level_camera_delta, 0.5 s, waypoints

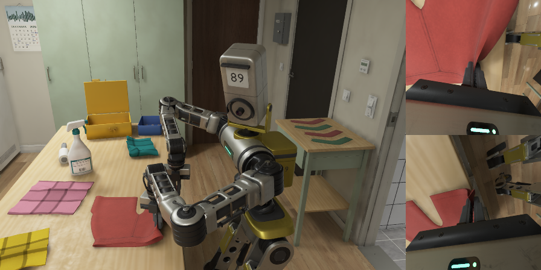R -101 698 1095, 0 100 0, 100 0 -1, 5. L -151 709 900, 0 100 0, 97 0 -23, 4. Base. Camera 746, 0 37 93, 100 -1 0

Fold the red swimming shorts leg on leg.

R473453499500499500502 L481470500500494500497 B500500500
